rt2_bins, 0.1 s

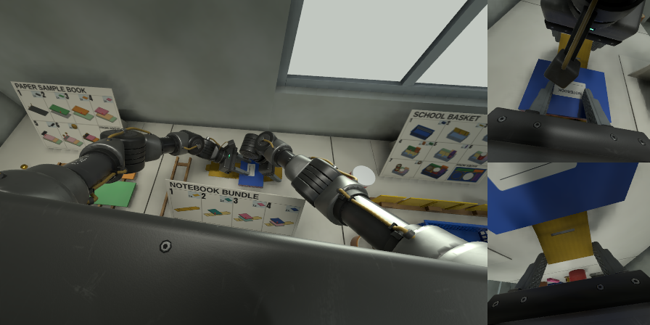R 507 -84 46, 2 -59 -81, 100 2 0, 79. L 505 53 40, 1 -83 -56, -100 -2 0, 50. Base. Head 9 62. Camera 113 10 823, 47 7 -88, 15 -99 0

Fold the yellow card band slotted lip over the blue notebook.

0 128 129 129 127 128 128 78 128 128 128 128 128 128 139 128 128 128 128 128
